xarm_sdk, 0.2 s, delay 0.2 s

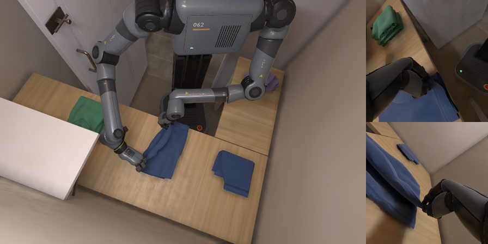R 496 -333 872, 39 12 -92, 52 79 32, 0, tips 17 43 122, 24 58 125, 6 55 124, -13 51 121. L 284 -160 853, 17 36 -92, 27 88 40, 0, tips 17 -42 121, 24 -57 124, 6 -56 123, -13 -52 121. Base. Camera 634 -217 1887, -32 11 -94, 11 99 8
right.set_servo_cartesian([496.5, -332.9, 872.4, 160.7, 14.2, 141.9])
right.set_gripper_position(0)
right.move_thumb(17.2, 42.8, 122.3)
right.move_index(24.4, 57.6, 124.7)
right.move_middle(5.6, 54.8, 123.9)
right.move_ring(-12.9, 51.0, 120.8)
left.set_servo_cartesian([283.7, -160.3, 853.0, 156.5, 3.2, 161.7])
left.set_gripper_position(0)
left.move_thumb(17.0, -42.2, 121.5)
left.move_index(24.4, -57.0, 124.2)
left.move_middle(5.6, -56.0, 123.4)
left.move_ring(-13.0, -52.1, 121.3)
base.move(0.0, 0.0, 0.0)

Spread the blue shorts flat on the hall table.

right.set_servo_cartesian([494.4, -341.7, 851.9, 158.9, 14.1, 141.3])
right.move_thumb(18.2, 48.0, 120.2)
right.move_index(23.5, 51.7, 122.5)
right.move_middle(5.6, 53.4, 123.5)
right.move_ring(-13.0, 50.9, 120.8)
left.set_servo_cartesian([281.8, -164.1, 845.0, 155.6, 3.2, 161.7])
left.move_thumb(19.1, -55.5, 116.2)
left.move_index(23.5, -46.6, 120.0)
left.move_middle(5.6, -52.5, 121.9)
left.move_ring(-13.2, -52.7, 121.2)
base.move(0.1, 0.0, 0.0)
